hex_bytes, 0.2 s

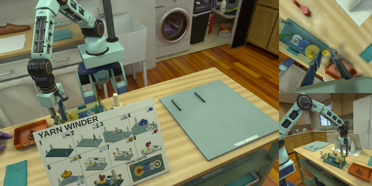R -396 651 663, 0 100 0, -23 0 -97, 35. Base. Camera 740, -4 61 79, 100 6 0

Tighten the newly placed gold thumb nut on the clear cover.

7F77F87FE8028012A3BE8800800800
